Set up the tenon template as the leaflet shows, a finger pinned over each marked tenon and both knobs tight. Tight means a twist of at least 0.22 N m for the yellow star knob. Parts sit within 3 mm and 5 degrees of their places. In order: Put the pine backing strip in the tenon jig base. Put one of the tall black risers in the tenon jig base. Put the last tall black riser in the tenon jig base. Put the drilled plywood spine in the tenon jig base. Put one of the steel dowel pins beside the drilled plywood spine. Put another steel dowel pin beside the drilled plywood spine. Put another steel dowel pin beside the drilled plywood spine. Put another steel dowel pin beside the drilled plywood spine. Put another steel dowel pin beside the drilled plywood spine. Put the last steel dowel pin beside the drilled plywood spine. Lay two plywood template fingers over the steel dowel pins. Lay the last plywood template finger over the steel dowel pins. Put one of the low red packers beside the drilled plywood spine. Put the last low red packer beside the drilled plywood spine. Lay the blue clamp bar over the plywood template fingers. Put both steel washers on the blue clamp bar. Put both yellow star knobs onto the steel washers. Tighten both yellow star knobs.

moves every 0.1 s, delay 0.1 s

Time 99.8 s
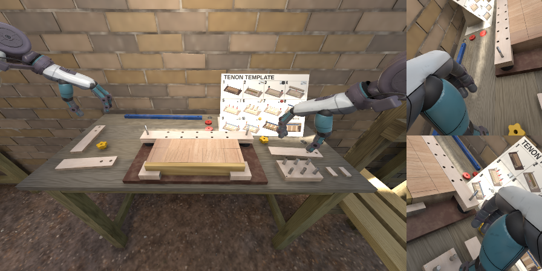C536 R575569337500600500445501583068t521513653i530603655m506601654e662539232 L387561376500600501410500457068t521486653i529398655m506398655e333543267

Rt500478499i493520499m502457454
Rt501482499i494517497m502469451
Rt501487498i497510497m502487468
hold
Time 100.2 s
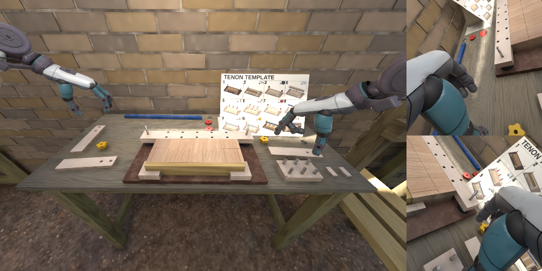C536 R575569337500600500445501583080t521490653i522626654m508556604e662539232 L387561376500600501410500457068t521486653i529398655m506398655e333543267

Rm500499493
Rm500500495
hold
hold
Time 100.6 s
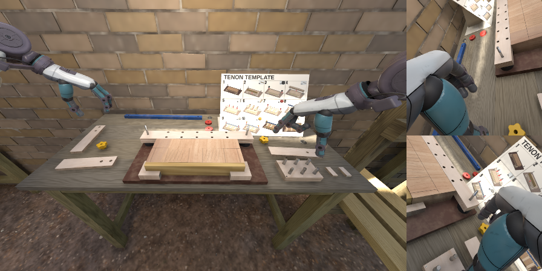C536 R575569337500600500445501583085t522486652i522629653m508554594e662539232 L387561376500600501410500457068t521486653i529398655m506398655e333543267

Rm500500499
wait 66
Rt499507501i499491502
R500500499t499510501i499488502
R500500498501500499500t500512501i500486501
R500500497502500498500t500511500i500488500
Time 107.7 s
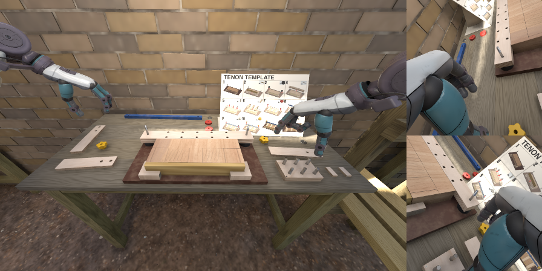C536 R575569337501600500445501583072t521494653i521619655m508554593e662539231 L387561376500600501410500457068t521486653i529398655m506398655e333543267

R499500496502500497500t500511500i500489500
R499501495502500496500t500511500i500490500
R499502494503500496500t500511500i500490500
R500502494503500496500t500511500i500489500
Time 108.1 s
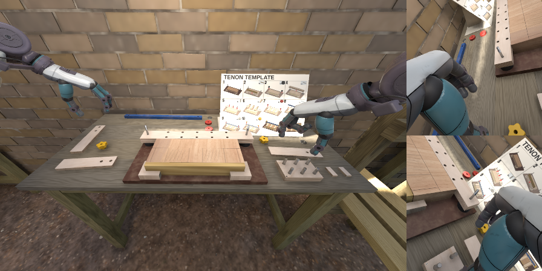C536 R575569335505600503445501583051t522508653i521605654m508554593e663539230 L387561376500600501410500457068t521486653i529398655m506398655e333543267

R500502493503500496500t500511500i500489500
R500502494503500495500t500511500i501489500
R499503494503500496500t500510500i501489500
R499504495502500496500t500509500i501489500
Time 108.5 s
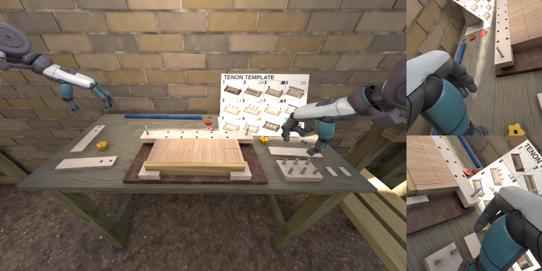C536 R575570333511599508445500583031t522521653i522592655m508554593e663539228 L387561376500600501410500457068t521486653i529398655m506398655e333543267

R500504495502500496500t500509500i500496500
R499504494502500496500t500509500i501496500
R499504494503500496500t500501500i500497500
R499504494503500496500t501507498i502487498m500500497
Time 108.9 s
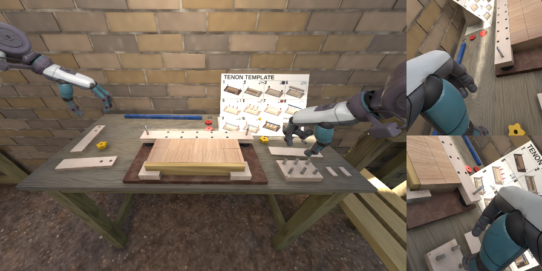C536 R575572331517598511445500584017t522532653i523584655m508554593e663539227 L387561376500600501410500457068t521486653i529398655m506398655e333543267

R499504495502500497500t500501500i500499500m500501500
R499505495502500497500t500501500i500501500m500500501
R499505496502500497500t500508499i500494499m500500499
R499505496502500497500t499500501i499501501m500500501
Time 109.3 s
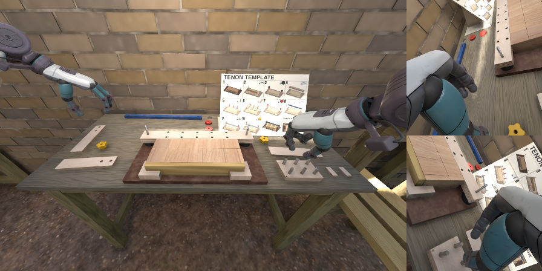C536 R575574329522597514445500584014t522533653i523580654m508554593e663539226 L387561376500600501410500457068t521486653i529398655m506398655e333543267

R500505496502500497500t500502500i500499500
R500505496t499497501i499506501e501497496
R500505497501500498500t500499500
R499505497501500498500
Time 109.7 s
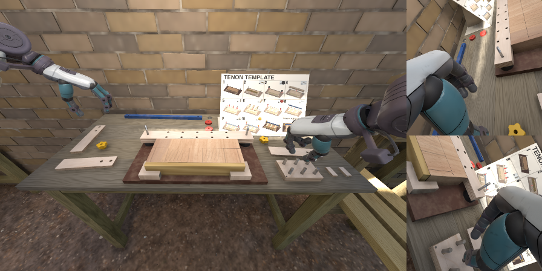C536 R575576328525596516445500584011t521536653i523580655m508555593e664539225 L387561376500600501410500457068t521486653i529398655m506398655e333543267

R499506497501500498500i500501500
R500506498501500499500
R500506498501500499500
R500506498501500499500
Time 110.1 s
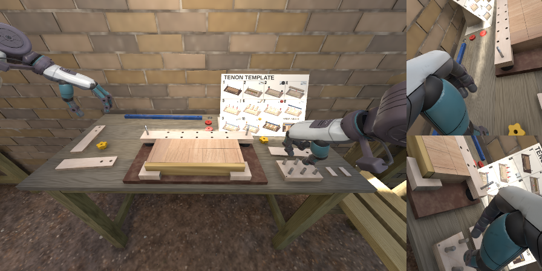C536 R575578327527595518445500584012t521535653i523581655m508555593e664540225 L387561376500600501410500457068t521486653i529398655m506398655e333543267

R500506498501500499500
R500506499
R500506500
R500506500
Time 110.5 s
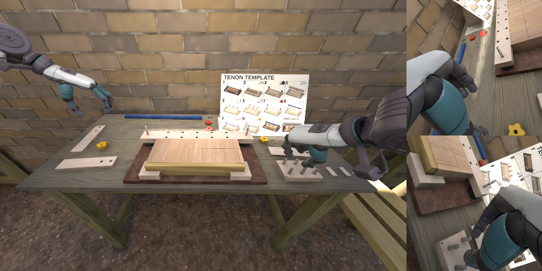C536 R575580326528594519445500584012t521535653i523581655m508555593e664540224 L387561376500600501410500457068t521486653i529398655m506398655e333543267

R500506500
R500506500
R500506500t500502500i500498500
R500506500t501505499i501495499m500500498
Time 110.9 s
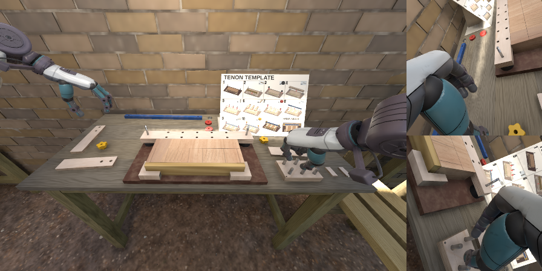C536 R575583326528594519445500584012t521535653i523581655m508555593e664541224 L387561376500600501410500457068t521486653i529398655m506398655e333543267

R500506500t500501500i500499500m500500499
R500506500m500499500
R500506500m500500501
R500506500
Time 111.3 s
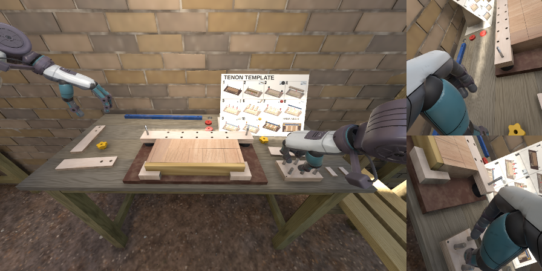C536 R575586326528594519445500584009t522537653i523579655m508554593e664542224 L387561376500600501410500457068t521486653i529398655m506398655e333543267

R500506500
R500506500
R500506500500500499500
R500506500
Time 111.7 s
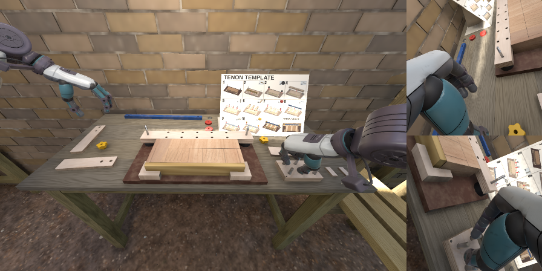C536 R575588326528594519445500584010t521536653i523580655m508554593e664543223 L387561376500600501410500457068t521486653i529398655m506398655e333543267

R500506501
R500506501
R500505500
R500503500
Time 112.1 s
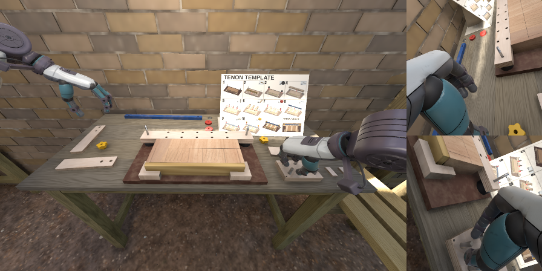C536 R575590326529594519445500584010t521536653i523580655m508554593e664544224 L387561376500600501410500457068t521486653i529398655m506398655e333543267

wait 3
R500500500
Rt500505499i500496499m500500499
R499501500t500501500i500499500m500499500
Rt500504500i500496500m500500501
Rm500500501
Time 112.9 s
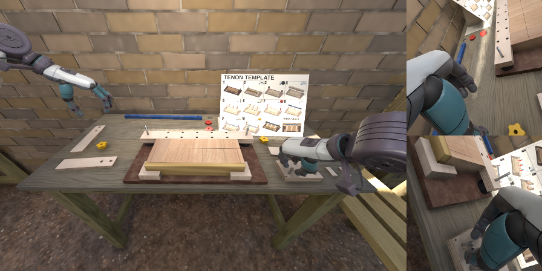C536 R575591326529594519445500584007t522539653i523578654m509554593e664544224 L387561376500600501410500457068t521486653i529398655m506398655e333543267

Rt500503500i501496500
Rt500503500i501496500
Rt500503500i501496500
Rt500503500i500496500
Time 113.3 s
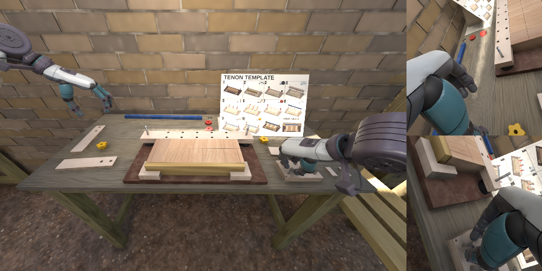C536 R575591326529594519445500584001t522542653i524573655m509554593e664544224 L387561376500600501410500457068t521486653i529398655m506398655e333543267

Rt500503500i500496500
Rt500501500i500499500
Rt501510497i502490496m500500497
Rt502520493i504481492m500499496
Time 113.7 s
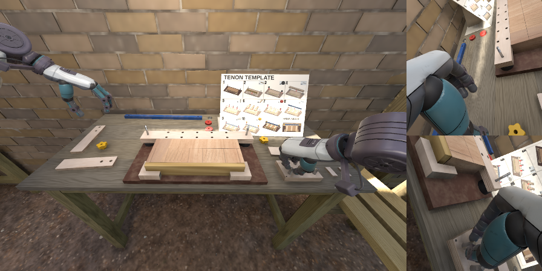C536 R575591326529594519445500584000t522543653i524571655m509554593e664544224 L387561376500600501410500457068t521486653i529398655m506398655e333543267

Rt502525490i504476489
Rt503524490m500500496
Rt504524490m500500496
Rt505524491m500500496
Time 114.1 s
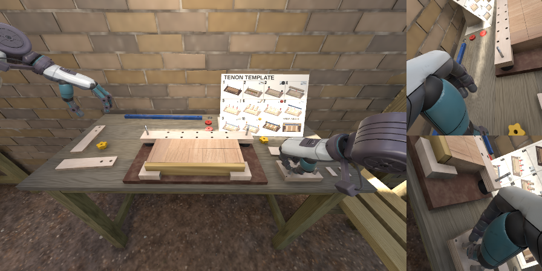C536 R575591326529594519445500584000t520546652i525569654m509554588e664544224 L387561376500600501410500457068t521486653i529398655m506398655e333543267

Rm500500496
Rm500500496
R500499499
R500498500m500500496
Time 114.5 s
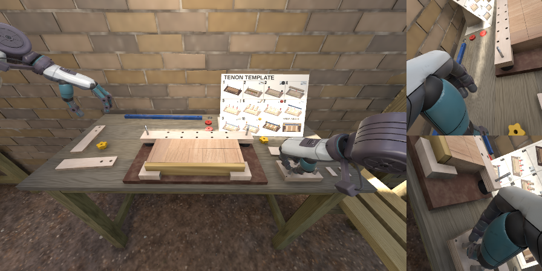C536 R575591326529594519445500584000t520546652i525569654m509554583e664544224 L387561376500600501410500457068t521486653i529398655m506398655e333543267

R500496500
R500495500
R500494500t506524491m500502498
R500493500
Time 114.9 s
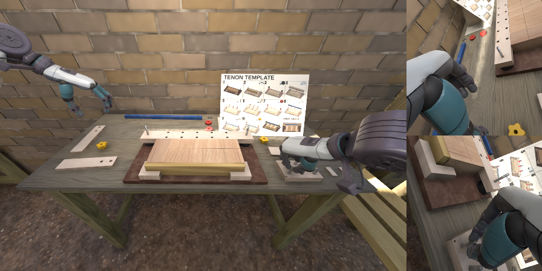C536 R574590326529594519445500584000t520546652i525569654m509554580e664544224 L387561376500600501410500457068t521486653i529398655m506398655e333543267

R501493500
R501493499
R500494500
R499494500
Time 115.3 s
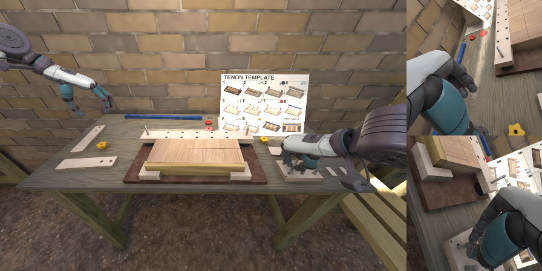C536 R575587326529594519445500584000t520546652i525569654m509556578e664543224 L387561376500600501410500457068t521486653i529398655m506398655e333543267

R499494500
R500494500
R500495500
R500496500
